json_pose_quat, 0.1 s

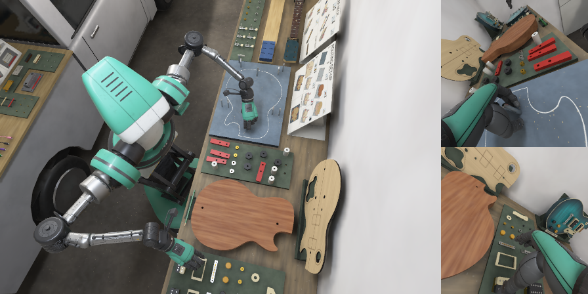R 455 -322 148, 0 0 -100, 100 0 0, 96, tips 15 -12 123, 21 106 124, 4 106 125, -13 107 122, -28 104 102. L 359 358 28, 1 -2 -100, -59 81 -3, 25, tips 15 -27 125, 23 -66 125, 7 -67 125, -10 -40 64, -22 -40 58. Base. Camera 689 -305 1303, -27 34 -90, 87 49 -8
{"right": {"position": [0.455, -0.322, 0.148], "rotation": [0.000, -0.707, -0.707, 0.000], "gripper": 0.096, "thumb": [0.015, -0.012, 0.123], "index": [0.021, 0.106, 0.124], "middle": [0.004, 0.106, 0.125], "ring": [-0.013, 0.107, 0.122], "little": [-0.028, 0.104, 0.102]}, "left": {"position": [0.359, 0.358, 0.028], "rotation": [0.002, -0.309, 0.951, -0.013], "gripper": 0.025, "thumb": [0.015, -0.027, 0.125], "index": [0.023, -0.066, 0.125], "middle": [0.007, -0.067, 0.125], "ring": [-0.010, -0.040, 0.064], "little": [-0.022, -0.040, 0.058]}, "base": [0.000, 0.000, 0.000]}

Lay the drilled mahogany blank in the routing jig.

{"right": {"position": [0.455, -0.322, 0.147]}, "left": {"position": [0.359, 0.358, 0.032], "gripper": 0.024, "ring": [-0.010, -0.040, 0.065]}}
